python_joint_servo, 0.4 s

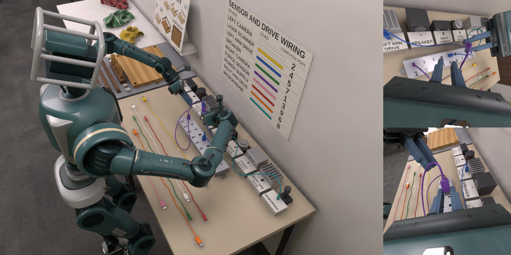R joints 69 27 -77 72 125 -53 -68, 546 17 186, -1 86 -50, 100 1 -1, 16. L joints 87 52 -96 108 84 -42 35, 512 111 201, 37 -54 -76, -45 -82 36, 19. Torso joints 438. Base. Camera -12 -936 1167, 33 64 -70, 89 -46 0
right.servo_j([1.197, 0.473, -1.341, 1.252, 2.177, -0.919, -1.180])
right.gripper.move(0.016)
left.servo_j([1.517, 0.906, -1.677, 1.892, 1.474, -0.731, 0.616])
left.gripper.move(0.019)
torso.move(0.438)
base.move(0.000, 0.000, 0.000)

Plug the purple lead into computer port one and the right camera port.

right.servo_j([1.206, 0.423, -1.357, 1.233, 2.163, -0.890, -1.158])
right.gripper.move(0.000)
left.servo_j([1.404, 0.799, -1.505, 2.019, 1.056, -0.950, 1.441])
